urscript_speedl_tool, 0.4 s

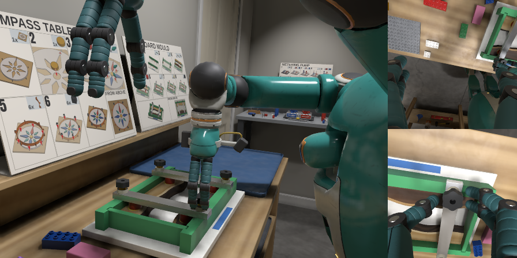R 29 256 604, 0 100 0, -17 0 -99, 39, tips 0 -28 145, 12 27 146, -12 27 147. L -93 19 393, 0 100 0, 20 0 98, 126, tips 0 75 145, 12 -74 147, -12 -74 147. Base. Camera 1218, 1 19 98, 100 -5 0

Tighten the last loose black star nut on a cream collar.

speedl(in_tool([-0.003, 0.000, -0.001, 0.00, 0.00, -2.02]), a=5) # right
rq_move(176) # right
set_thumb([0.000, 0.000, 0.000]) # right
set_index([0.000, 0.000, 0.000]) # right
set_middle([0.000, 0.000, 0.000]) # right
speedl(in_tool([0.000, 0.000, 0.000, 0.00, 0.00, 0.00]), a=5) # left
rq_move(0) # left
set_thumb([0.000, 0.000, 0.000]) # left
set_index([0.000, 0.000, 0.000]) # left
set_middle([0.000, 0.000, 0.000]) # left
set_base([0.000, 0.000, 0.000])
